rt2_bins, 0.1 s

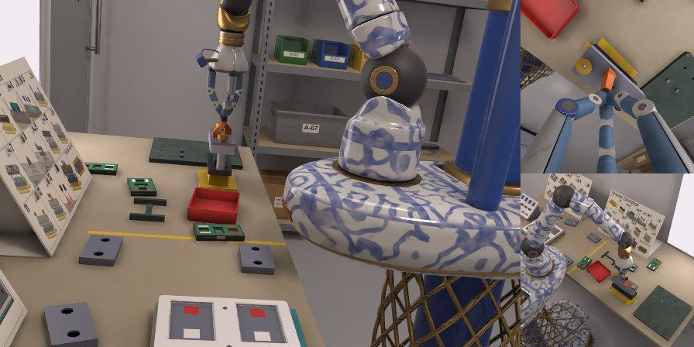R 282 -400 173, 0 -1 -100, 14 -99 0, 0, tips 0 -8 147, 5 2 147, -8 3 147. Base. Camera 490 927 426, -22 -93 -29, -97 19 12

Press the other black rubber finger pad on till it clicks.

0 128 128 130 128 128 128 255 128 128 128 128 128 128 128 128 128 128 128 128
